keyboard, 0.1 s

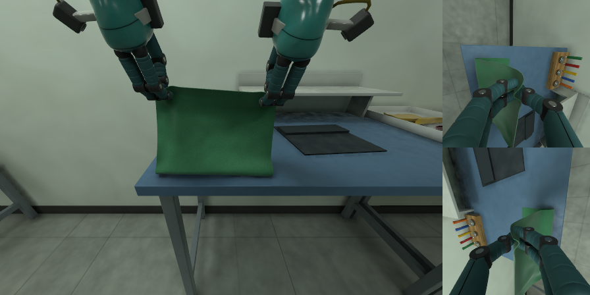R 93 50 293, -2 85 52, -3 52 -85, 0, tips 0 -6 146, 12 2 147, -12 4 147. L -113 40 301, 5 85 53, 3 -53 85, 0, tips 0 7 146, 12 -5 148, -12 -4 146. Base. Head 0 29. Camera 1065, 0 48 88, 100 0 0

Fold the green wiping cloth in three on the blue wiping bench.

R> f4 w3 L> f4 w3
